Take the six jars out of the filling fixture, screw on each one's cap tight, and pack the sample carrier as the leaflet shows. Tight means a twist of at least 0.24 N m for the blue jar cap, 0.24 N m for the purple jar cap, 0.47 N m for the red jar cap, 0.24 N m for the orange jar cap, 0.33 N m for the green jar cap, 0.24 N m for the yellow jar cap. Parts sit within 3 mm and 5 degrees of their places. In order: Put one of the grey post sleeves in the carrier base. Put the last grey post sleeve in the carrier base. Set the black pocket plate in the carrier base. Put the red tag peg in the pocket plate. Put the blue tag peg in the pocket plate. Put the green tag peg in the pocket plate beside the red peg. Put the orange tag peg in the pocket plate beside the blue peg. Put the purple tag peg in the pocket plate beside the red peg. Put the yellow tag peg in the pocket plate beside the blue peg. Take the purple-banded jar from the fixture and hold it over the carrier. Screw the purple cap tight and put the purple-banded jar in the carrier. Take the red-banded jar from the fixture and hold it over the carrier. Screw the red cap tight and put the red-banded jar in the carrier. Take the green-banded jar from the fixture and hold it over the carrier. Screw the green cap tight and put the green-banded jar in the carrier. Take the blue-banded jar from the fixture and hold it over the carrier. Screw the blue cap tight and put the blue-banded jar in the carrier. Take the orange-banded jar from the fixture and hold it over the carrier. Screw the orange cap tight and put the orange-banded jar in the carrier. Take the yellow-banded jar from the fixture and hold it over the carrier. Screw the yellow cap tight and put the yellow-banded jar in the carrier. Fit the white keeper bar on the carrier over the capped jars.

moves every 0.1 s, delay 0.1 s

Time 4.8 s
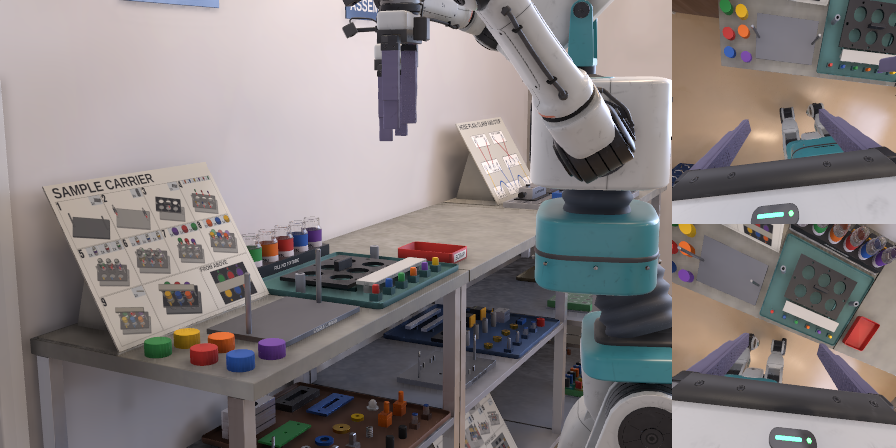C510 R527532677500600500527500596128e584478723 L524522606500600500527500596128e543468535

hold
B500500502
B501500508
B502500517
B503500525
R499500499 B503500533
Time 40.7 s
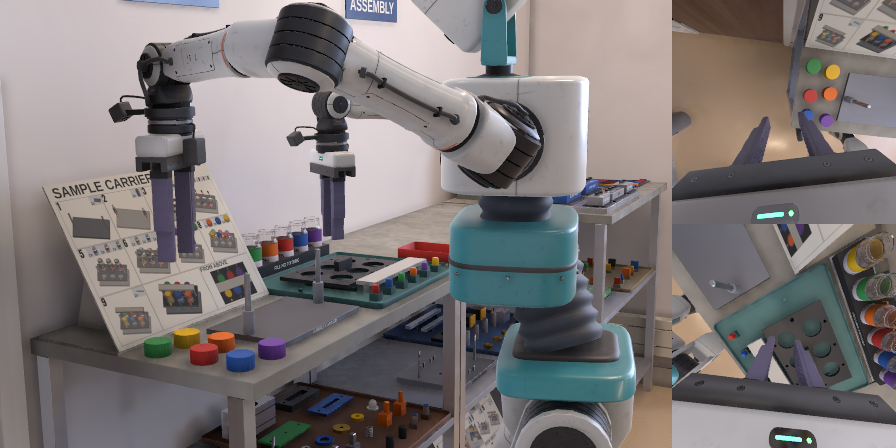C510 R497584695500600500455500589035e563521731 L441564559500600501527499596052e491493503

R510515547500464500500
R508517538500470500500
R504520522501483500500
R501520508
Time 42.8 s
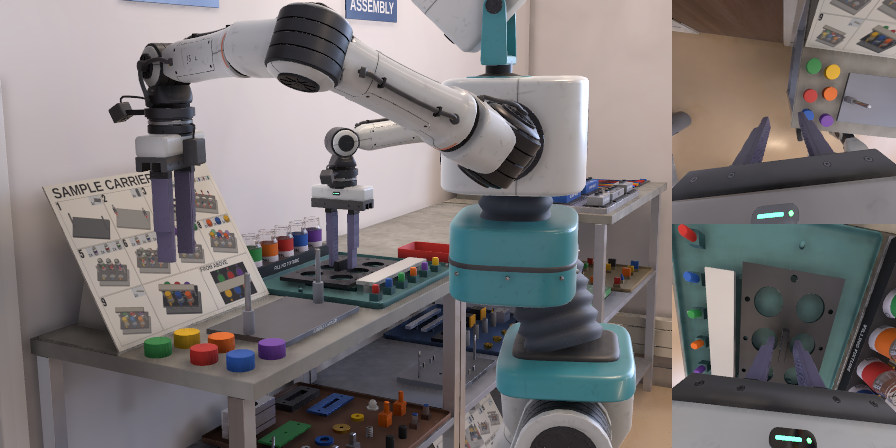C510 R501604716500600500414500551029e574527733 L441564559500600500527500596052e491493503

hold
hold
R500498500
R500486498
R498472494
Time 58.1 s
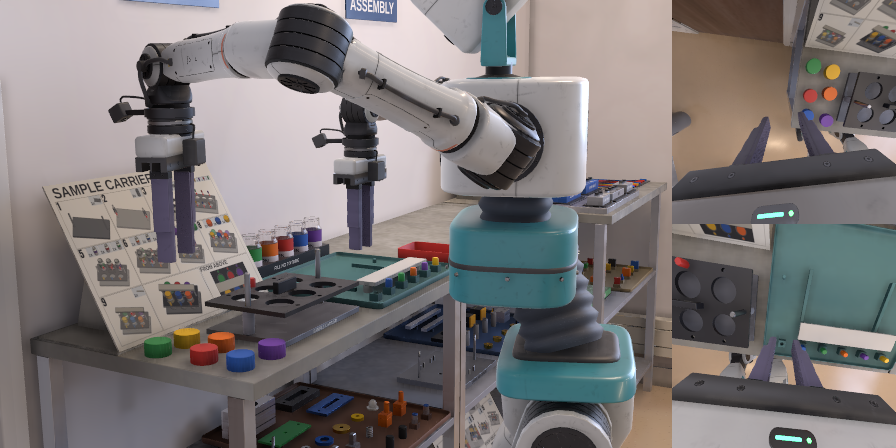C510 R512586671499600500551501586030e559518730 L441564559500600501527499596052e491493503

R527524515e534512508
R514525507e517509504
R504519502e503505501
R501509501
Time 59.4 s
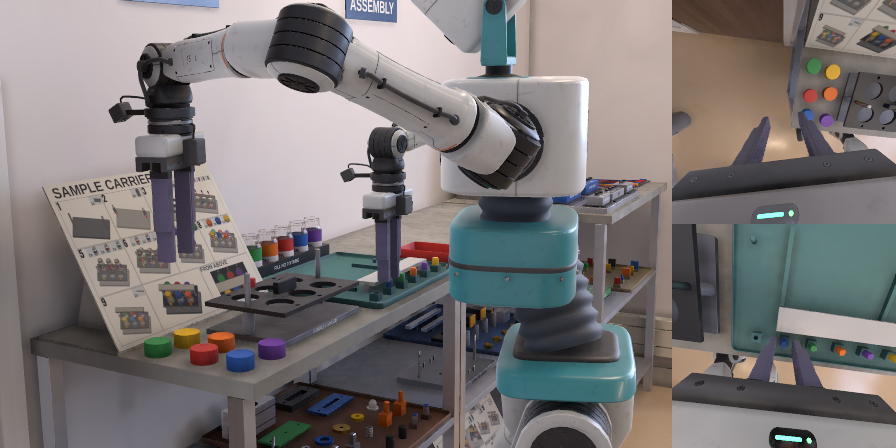C510 R524603677500600500551500586030e572525733 L441564559500600500527500596052e491493503

hold
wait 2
R501500500500500500471
hold
R500500500
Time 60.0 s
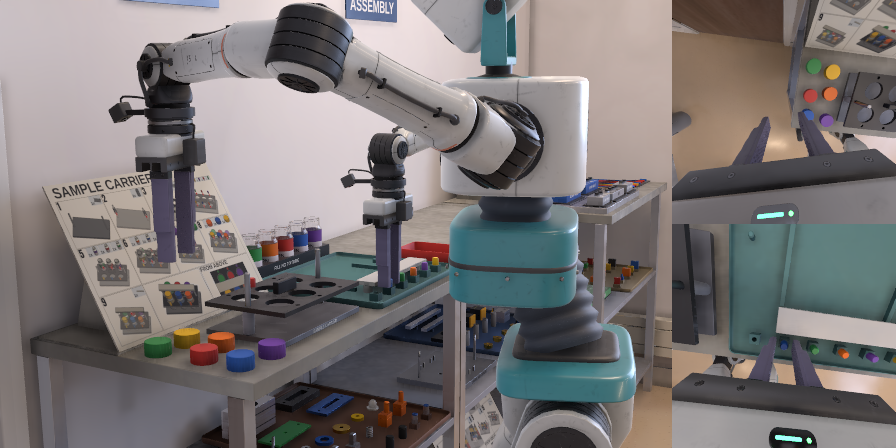C510 R524605677500600500551500586030e572526733 L441564559500600500527500596052e491493503

hold
hold
hold
hold
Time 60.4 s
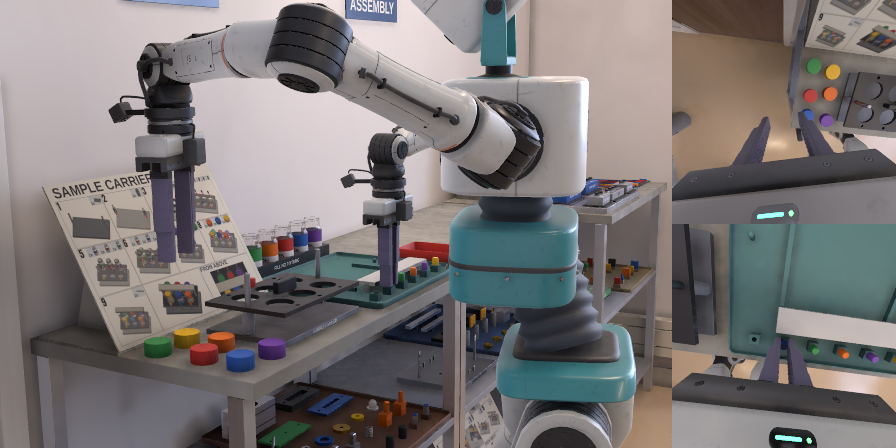C510 R524605677500600500551500586013e572526733 L441564559500600500527500596052e491493503

hold
R499492499
R498477497
R491470487
R482472471
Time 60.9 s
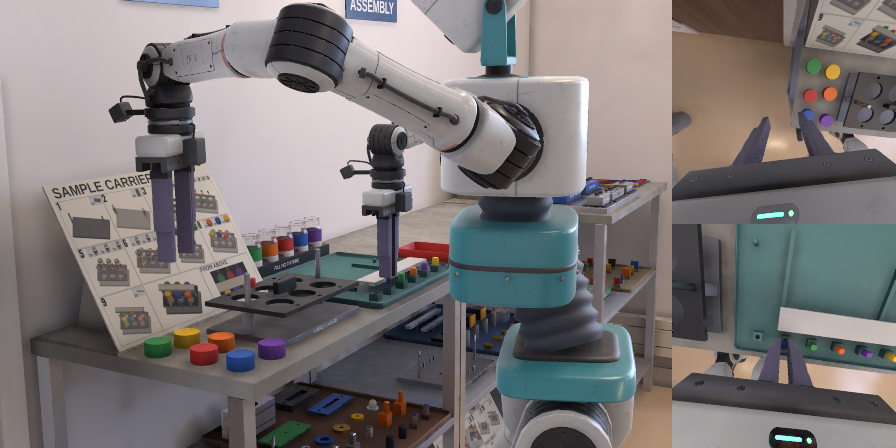C510 R523599676500600500551500586013e572525733 L441564559500600500527500596052e491493503

R475477460e443483483
R473480456
R472484455
R472489455
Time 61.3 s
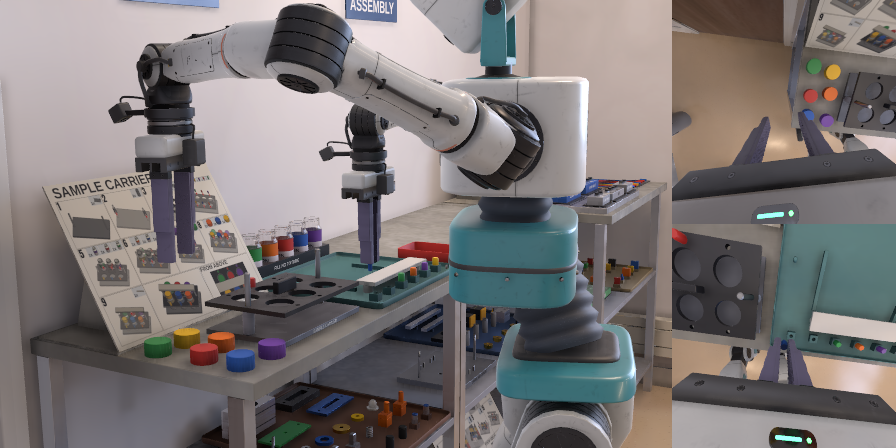C510 R512589659500600501551499586013e550518726 L440564559500600500527500596052e491493503

R471493454
R471497453
R471499454e462496461
R471499454e466495458
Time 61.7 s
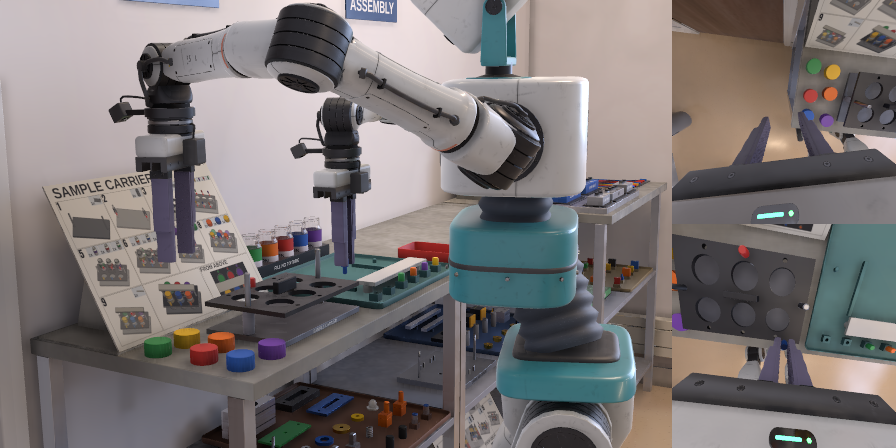C510 R500587639501600501551499586013e529516711 L441564559500600500527500596052e491493503

R474502460
R481509470
R489512483
R495509494
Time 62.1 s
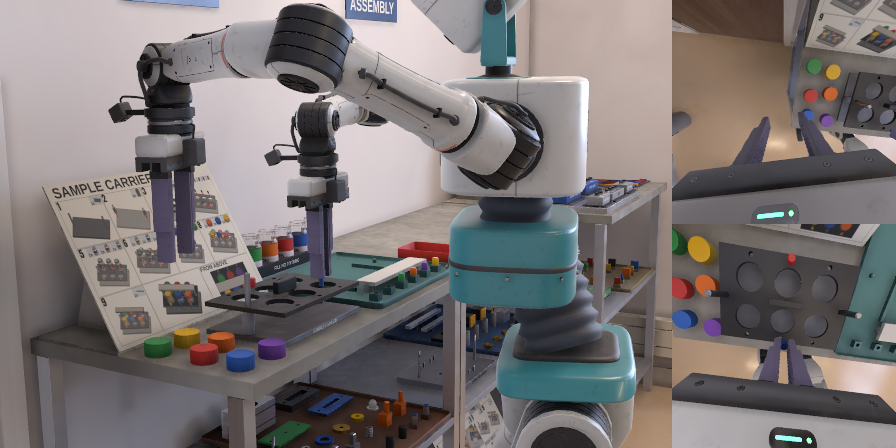C510 R490589623501600501551499586013e516516694 L441564559500600500527500596052e491493503

R498504499
hold
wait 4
R501501500
hold
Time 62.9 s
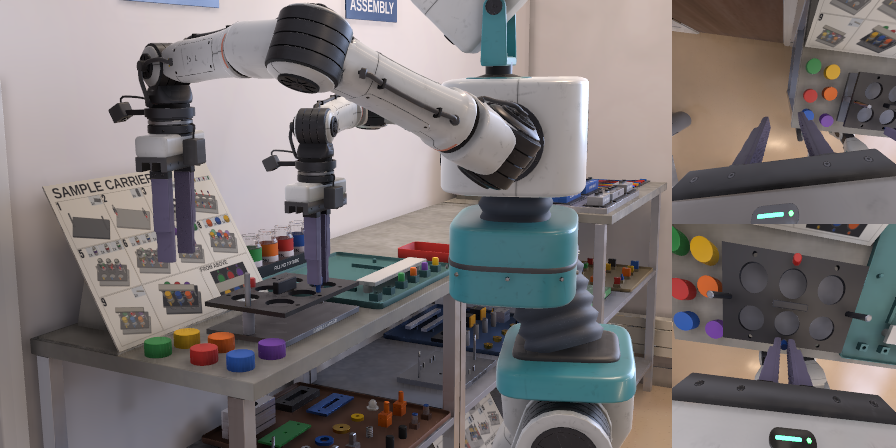C510 R490590622500600500551500586013e515517693 L441564559500600500527500596052e491493503

R502502500
R501504500
R500506500
R500506500
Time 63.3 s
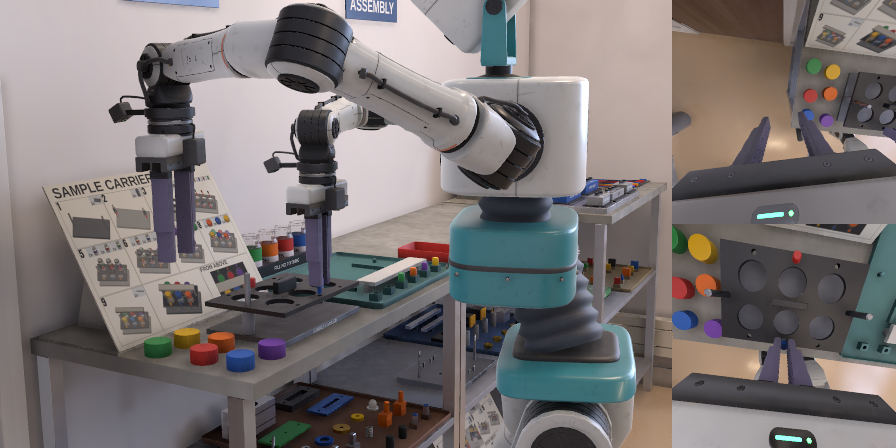C510 R490591622500600500551500586013e515518693 L441564559500600500527500596052e491493503

R500506500
R500506500
R500506500
R500504500
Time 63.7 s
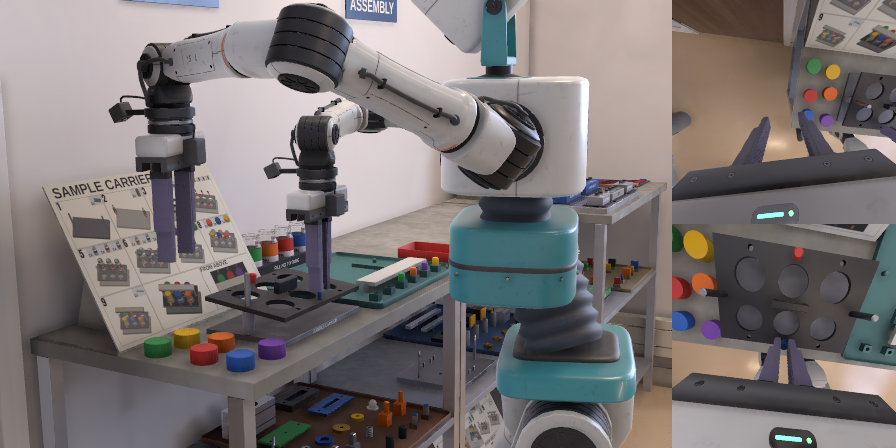C510 R490594622500600500551500586013e515519693 L441564559500600500527500596052e491493503

hold
R500500500
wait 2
R500500500500500500517
hold
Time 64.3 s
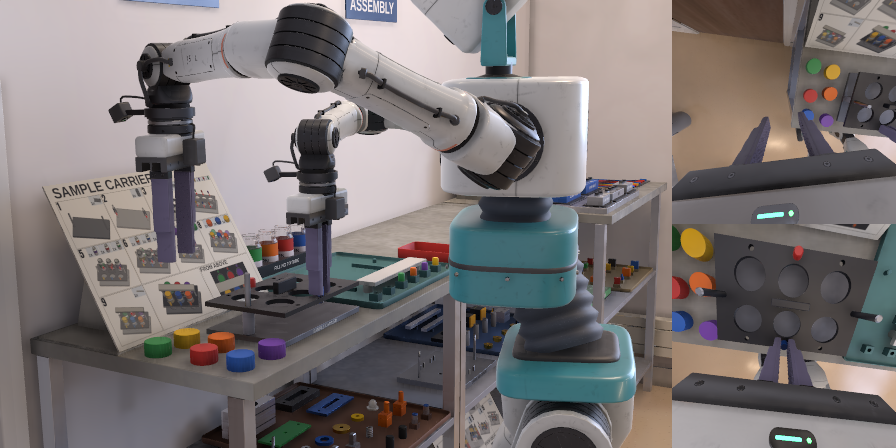C510 R490595622500600500551500586013e515520693 L441564559500600500527500596052e491493503

hold
hold
hold
hold
R501493502
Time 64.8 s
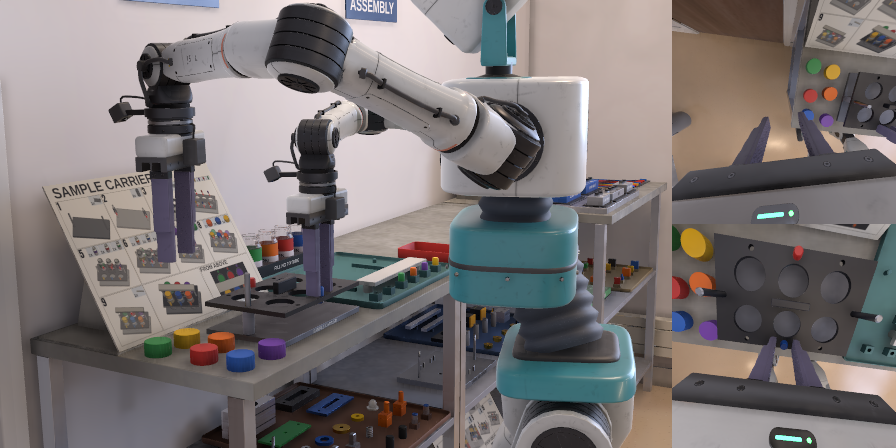C510 R490595622500600500551500586030e515520693 L441564559500600500527500596052e491493503

R503481505
R509478515
R518486530
R525495541e528495538
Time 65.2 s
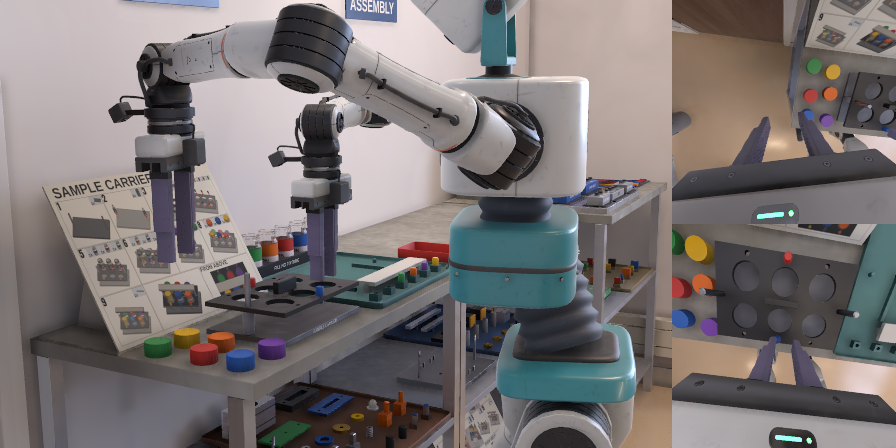C510 R494588629500600500551500586030e520516700 L441564559500600501527499596052e491493503

R527501543
R527503543
R527505544
R527505544
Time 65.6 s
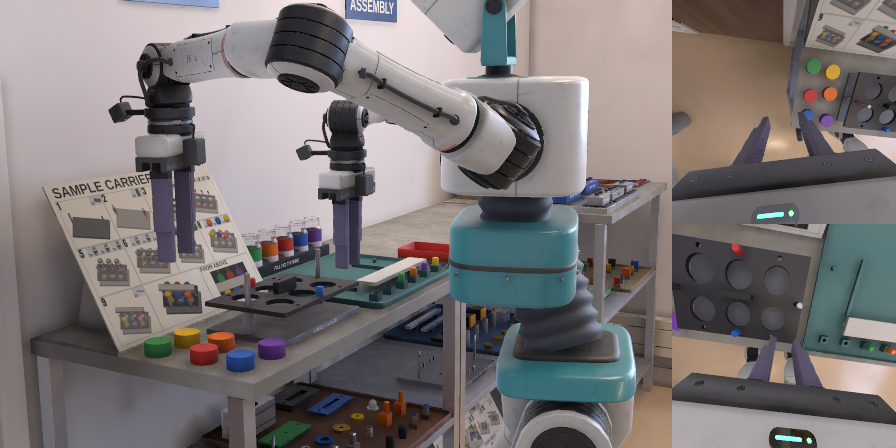C510 R504588646499600499551501586030e531516713 L441564559500600501527499596052e491493503

R527505543
R527505543
R527505543
R526504543
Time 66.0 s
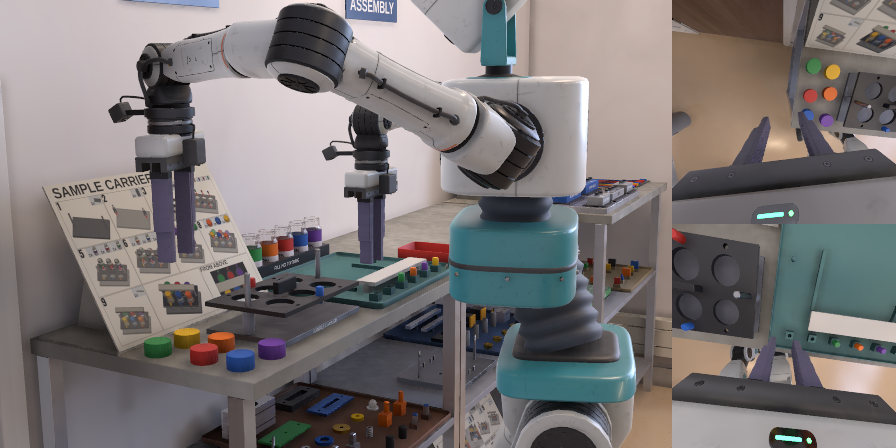C510 R516590665499600499551501586030e553520728 L441564559500600501527499596052e491493503

R526504544
R526505542
R525506539
R518511530
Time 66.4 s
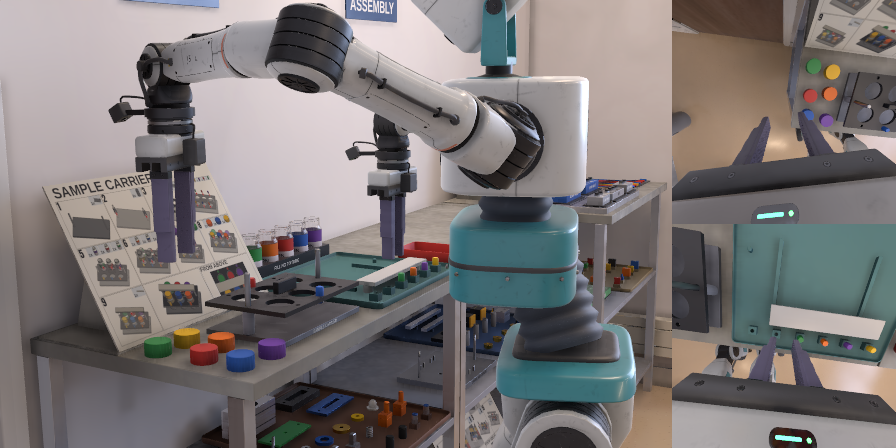C510 R527592683499600499551501586030e580523734 L441564559500600501527499596052e491493503

R509518516
R503518505
hold
hold
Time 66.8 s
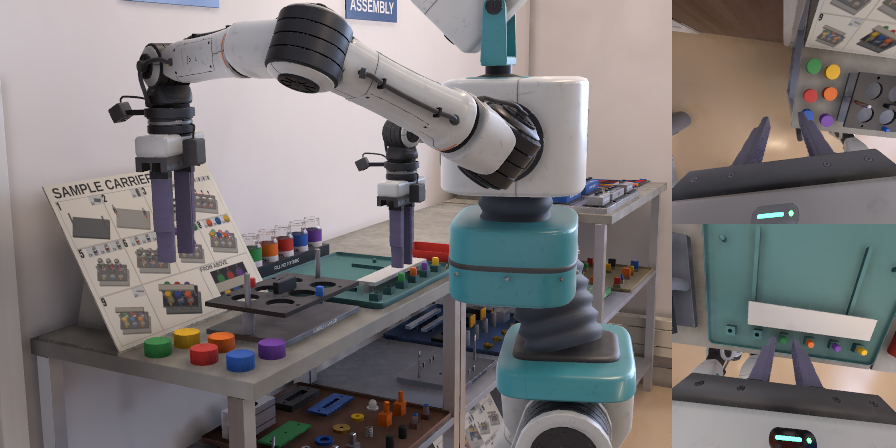C510 R531599689500600500551500586030e592526734 L440564559500600500527500596052e491493503

hold
hold
hold
R499507500
R498513500
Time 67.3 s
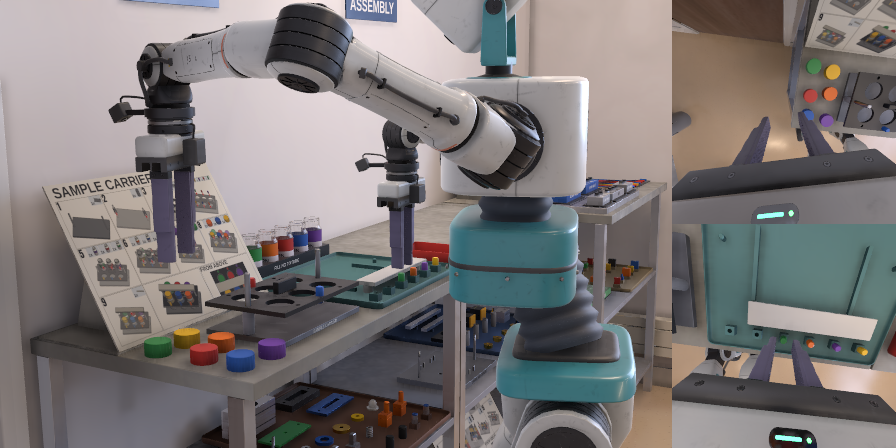C510 R531600689500600500551500586030e591526734 L441564559500600500527500596052e491493503

R498515500
R499514500
R500509499
hold
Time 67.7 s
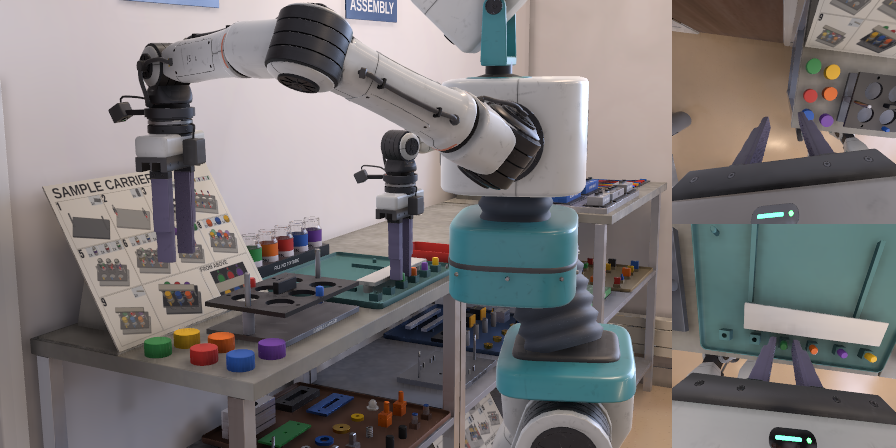C510 R531605689500600500551500586030e590527734 L441564559500600500527500596052e491493503

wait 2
R500499501500500500471
hold
R500500500
hold
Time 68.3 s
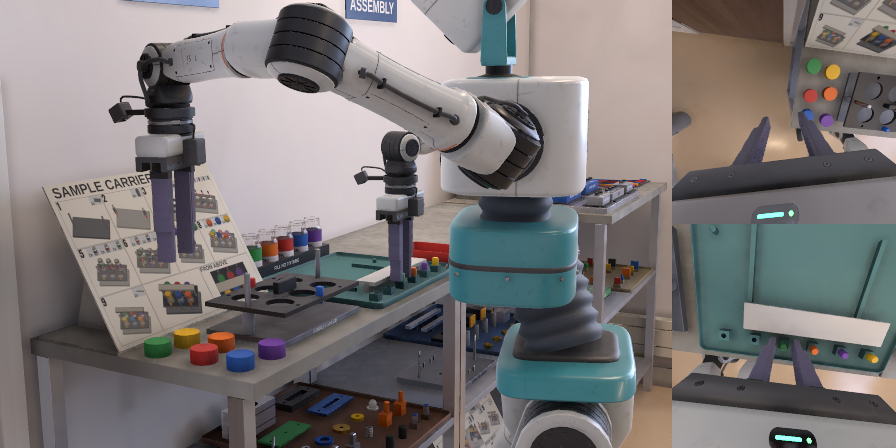C510 R531605689500600500551500586030e590527734 L441564559500600500527500596052e491493503

hold
hold
R500492500
R499478499
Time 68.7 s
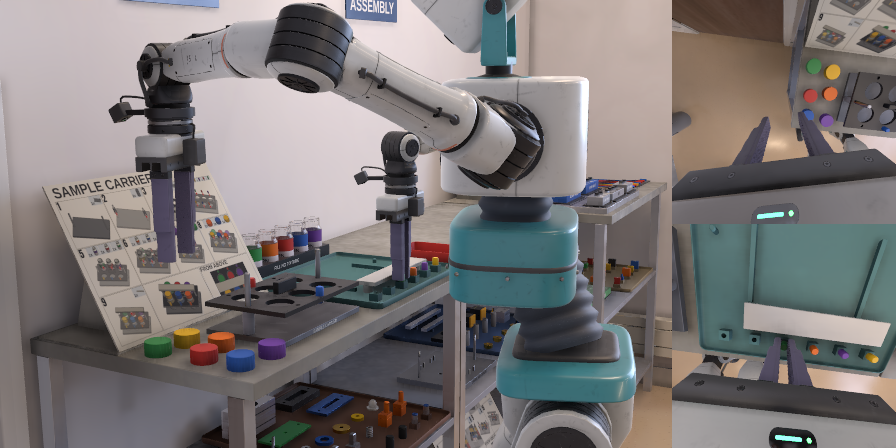C510 R531605689500600500551500586013e590527734 L441564559500600500527500596052e491493503

R490469492e487491501 Le500500500
R477468482e465487502
R468470475
R463474472
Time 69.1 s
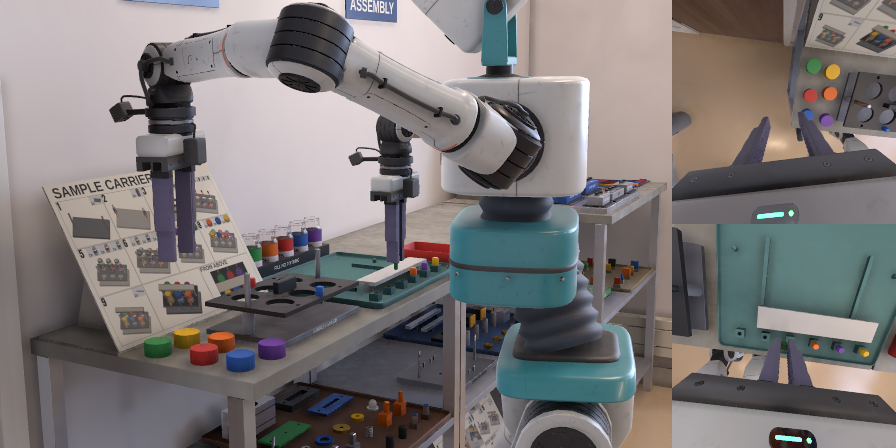C510 R526594686500600500551500586013e583523734 L441564559500600500527500596052e491493503

R462475470
R462476470
R462476470
R462477470e455483478
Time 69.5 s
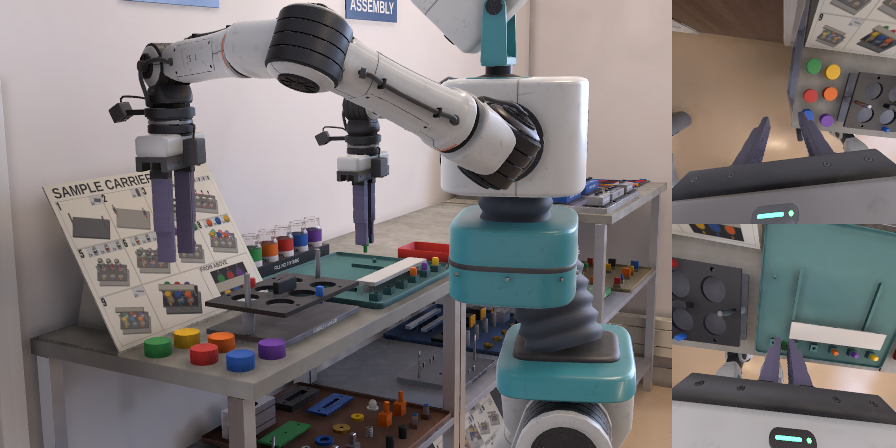C510 R510582673501600500551499586013e558517729 L441564559500600500527500596052e491493503

R460480469e457485475
R459486468e459488472
R458493468
R458500468
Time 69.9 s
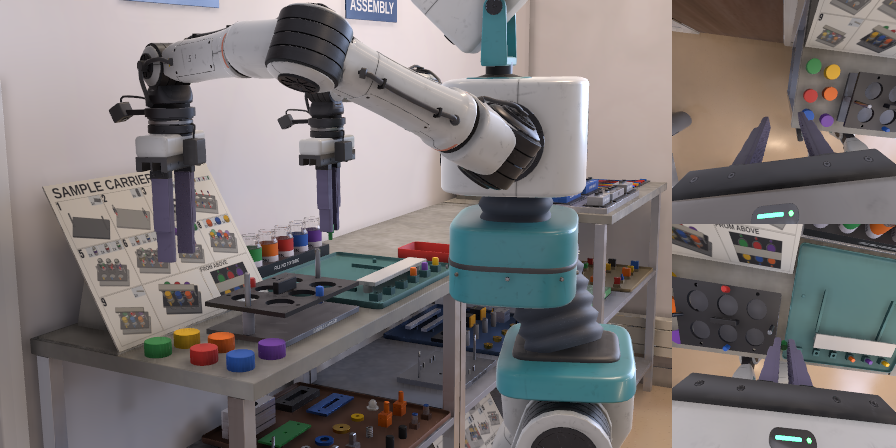C510 R493574659501600500551499586013e539511718 L441564559500600500527500596052e491493503

R458507468
R459513468
R459517469
R459518469
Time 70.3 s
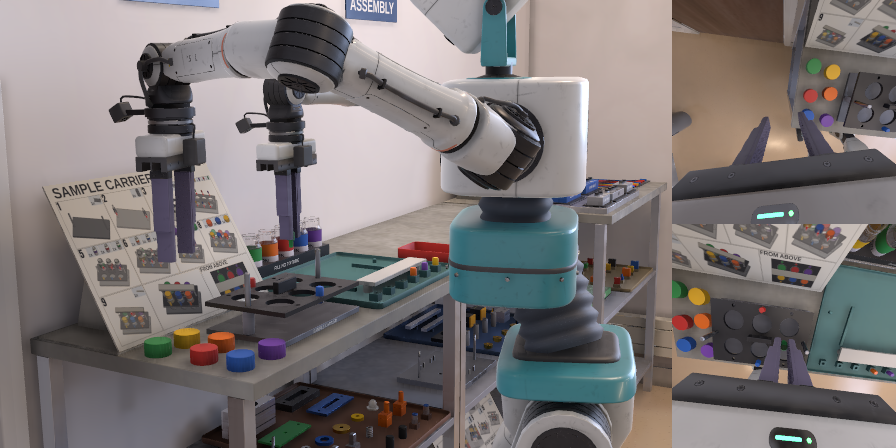C510 R475576645501600500551499586013e522511702 L441564559500600500527500596052e491493503

R459518469e476509458
R459518470e478509454
R464519474e484512459
R474521482e490513470
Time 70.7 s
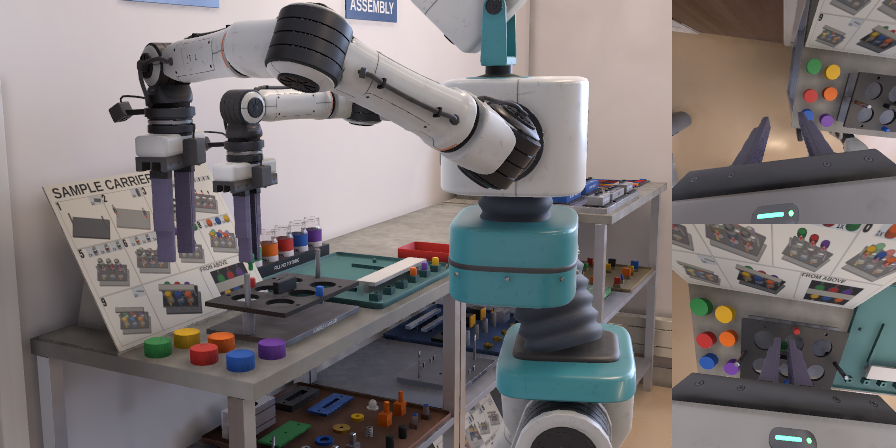C510 R457583631501600500551499586013e511515682 L441564559500600500527500596052e491493503

R485518491
R494511498
R498505501
R500502501
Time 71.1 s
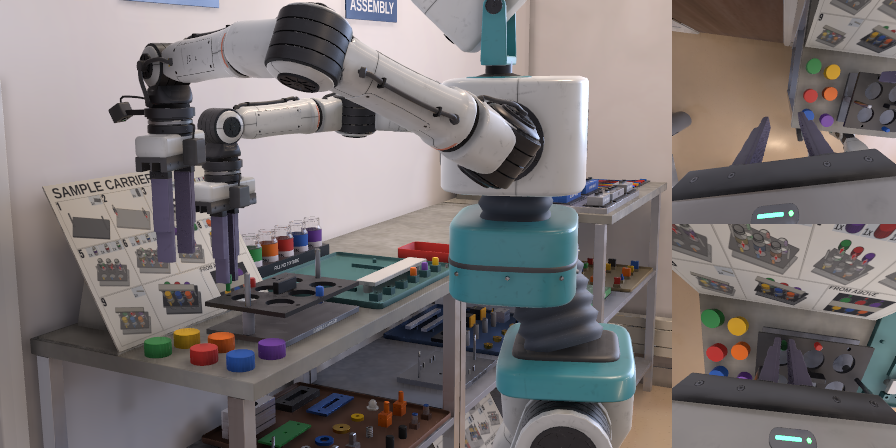C510 R450590626500600500551500586013e508520673 L441564559500600500527500596052e491493503

hold
hold
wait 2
R500501500
hold
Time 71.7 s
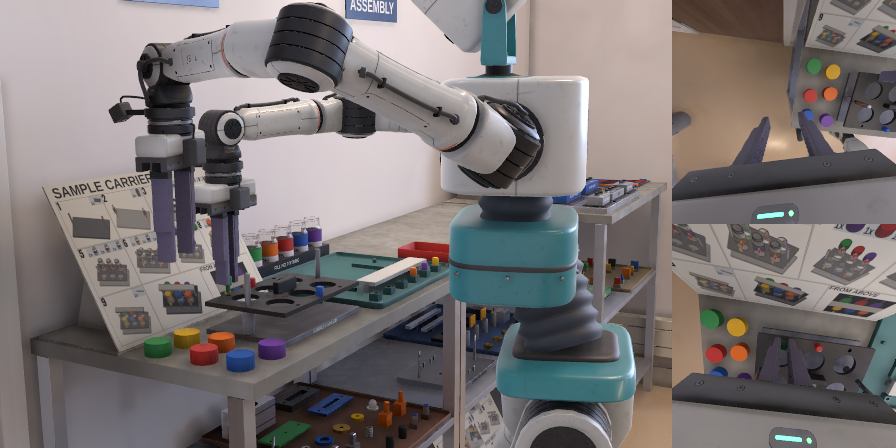C510 R450591626500600500551500586013e508520673 L441564559500600500527500596052e491493503

R500502500
R501504500
R501506500
R500506500
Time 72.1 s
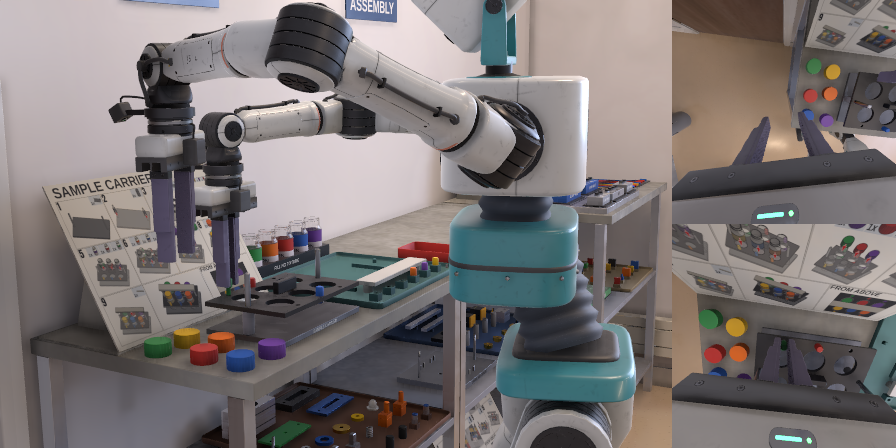C510 R450592626500600500551500586013e508521673 L441564559500600500527500596052e491493503

R500506500
R500506500
R500505500
R500504500
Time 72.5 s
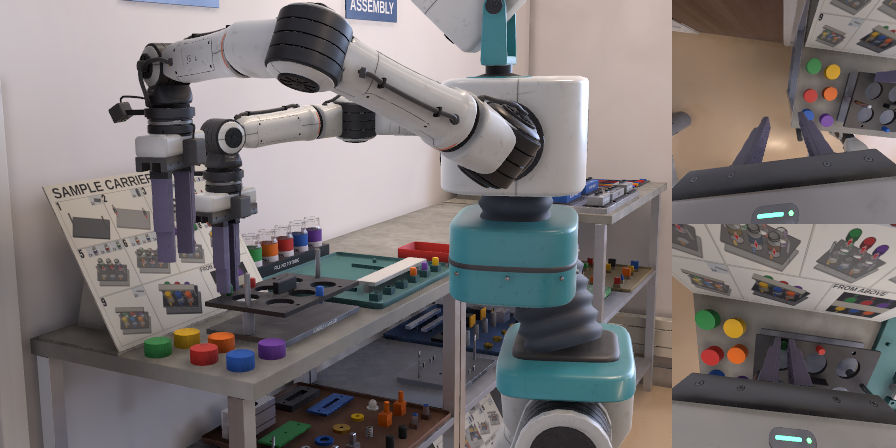C510 R450594626500600500551500586013e508522673 L441564559500600500527500596052e491493503

hold
hold
hold
R500500500500501500517
hold
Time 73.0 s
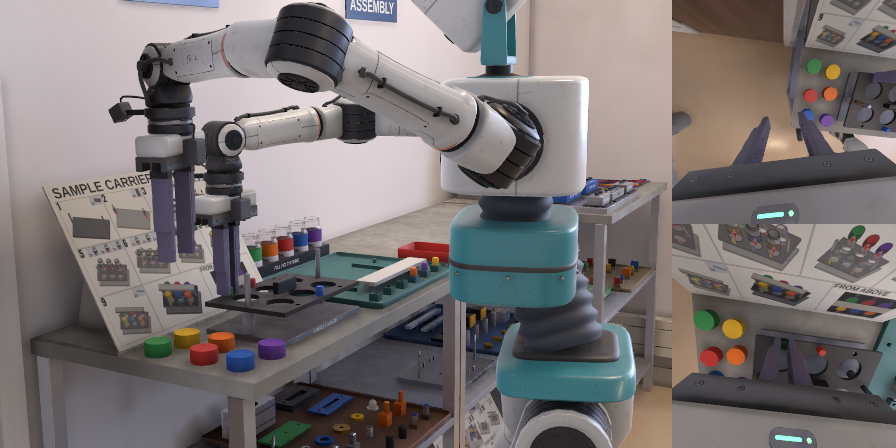C510 R450595626500600500551500586013e508522673 L441564559500600500527500596052e491493503

hold
hold
hold
hold
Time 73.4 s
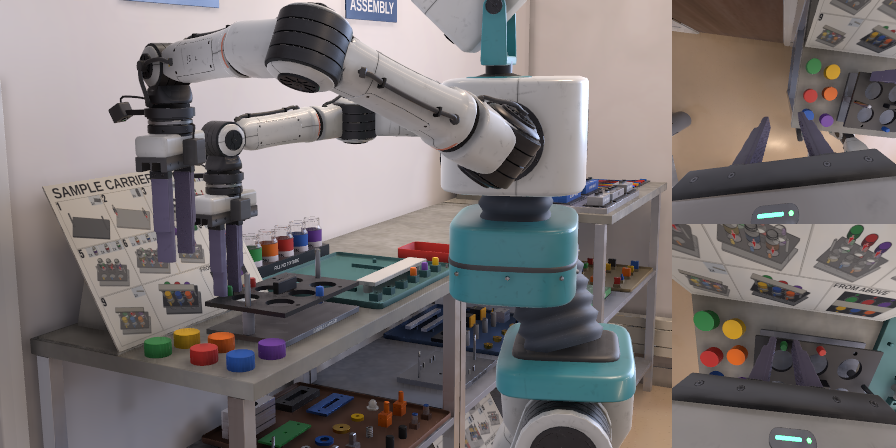C510 R450595626500600500552500586030e508522673 L441564559500600500527500596052e491493503

R501495501
R504482503
R511473510
R524474521e512482534
R535480530e519483546
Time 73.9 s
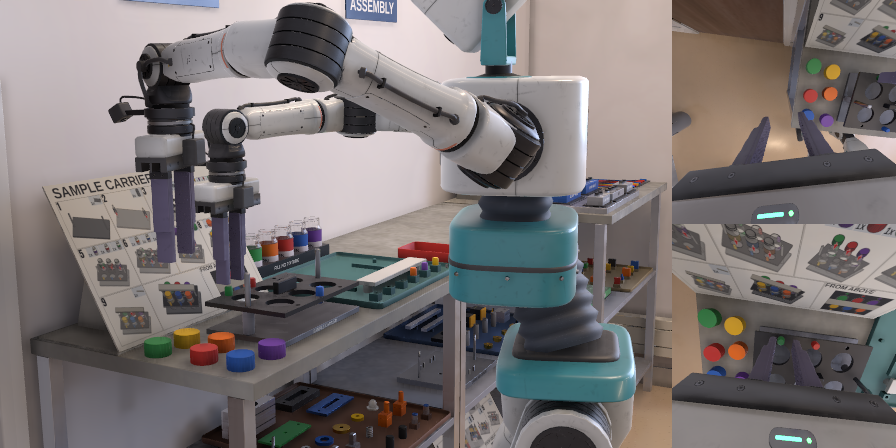C510 R452589628500600500552500586030e509519677 L441564559500600500527500596052e491493503

R539484534
R540485534
R540486534
R541488534
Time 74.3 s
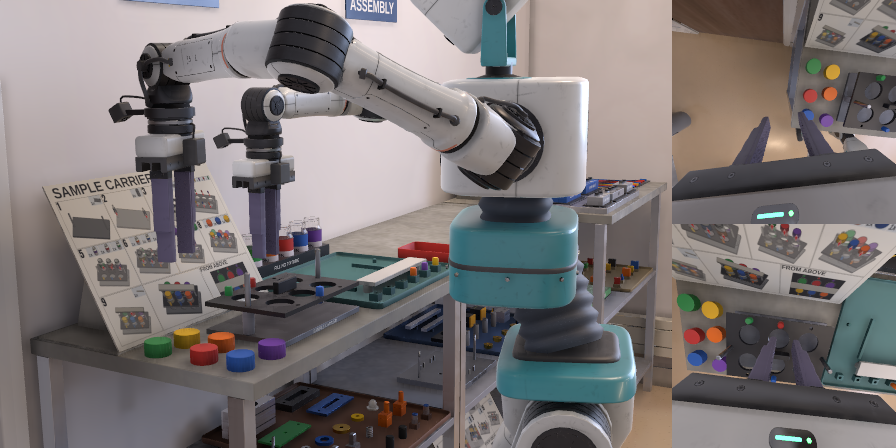C510 R468581641499600500552501586030e519513698 L441564559500600501527499596052e491493503

R542492535e535495538
R542497535e538497536
R541501535
R541504535
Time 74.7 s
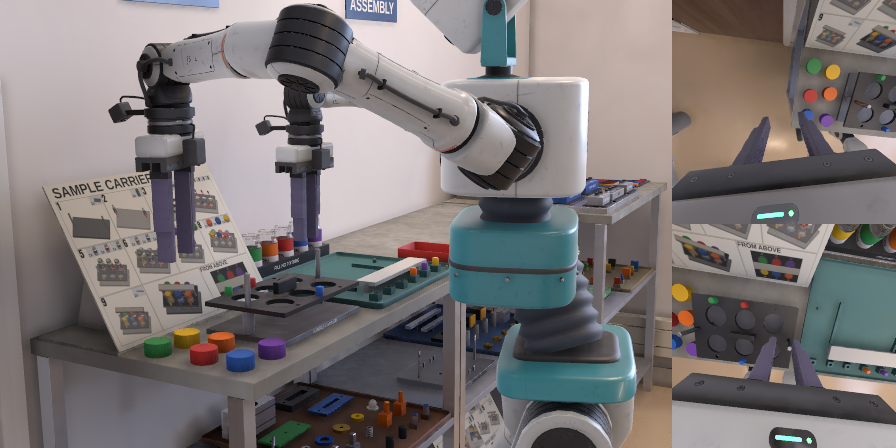C510 R488577658499600500552501586030e539512718 L441564559500600501527499596052e491494503

R541508535
R541512535
R541514535
R541515534
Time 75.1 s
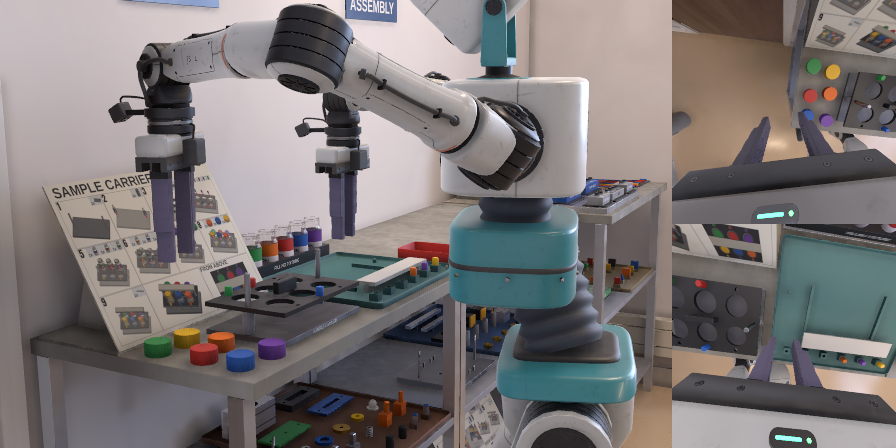C510 R503580672499600500552501586030e554516728 L441564559500600501527499596052e491493503

R540515534
R540515534
R540514534
R539514533
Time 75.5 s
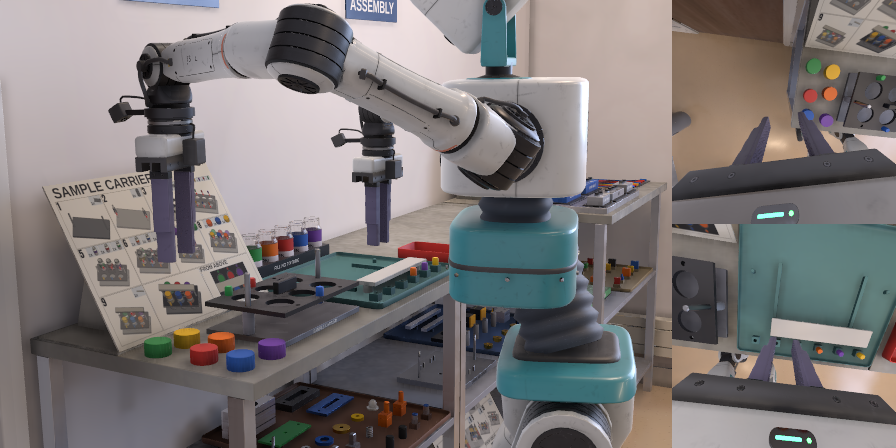C510 R523587688499600499552501586030e587523734 L441564559500600501527499596052e491493503

R537515532
R530517526
R518521515
R507521506
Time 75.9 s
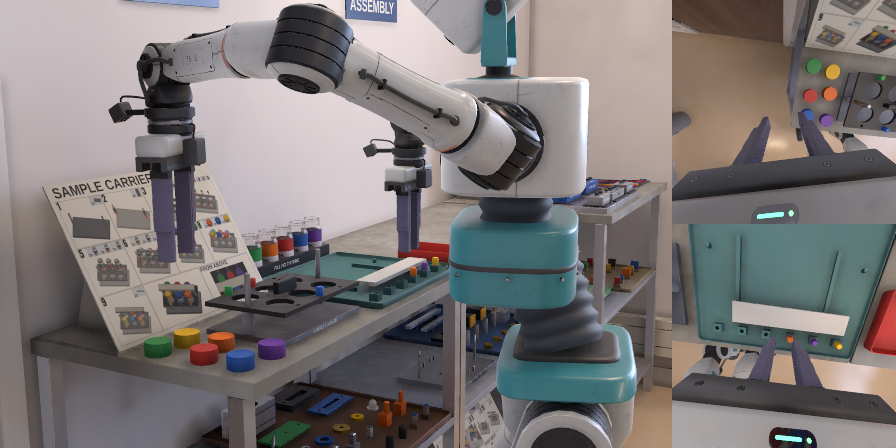C510 R538594700499600499552501586030e607526730 L441564559500600501527499596052e491493503

R501512501
hold
hold
hold
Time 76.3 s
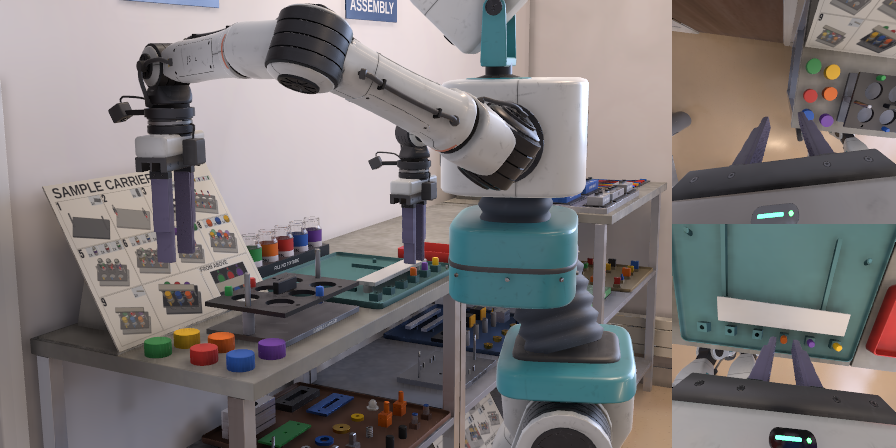C510 R538599701500600500552500586030e607526730 L441564559500600500527500596052e491493503

hold
R498506500500499500500
R497512500
R499515500
R500514500
